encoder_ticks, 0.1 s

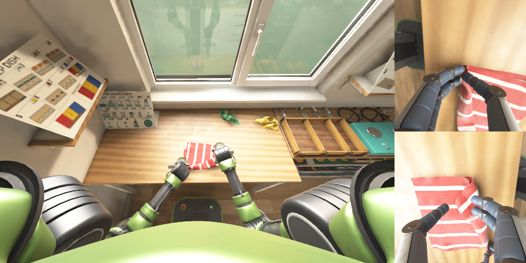R joints -18 -14 109 -17 -58 -153, 427 -137 852, 1 0 -100, -100 8 -1, 41, tips 0 -30 145, 12 28 146, -12 28 146. L joints -34 -21 106 -29 -55 -132, 350 89 806, 0 0 -100, 100 6 0, 0, tips 0 11 145, 12 -1 145, -12 0 146. Torso joints 717. Base. Head 0 58. Camera 100 0 1708, 53 0 -85, 0 -100 0
1842,1887,3285,1853,1393,307,41,0,-30,145,12,28,146,-12,28,146,1658,1813,3255,1724,1418,548,0,0,11,145,12,-1,145,-12,0,146,717,0,0,2048,2047,2708

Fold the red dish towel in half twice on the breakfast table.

1856,1922,3297,1870,1349,276,40,0,-29,145,12,28,146,-12,29,146,1658,1813,3255,1724,1418,548,0,0,-16,128,12,20,134,-12,23,133,717,0,0,2048,2047,2708
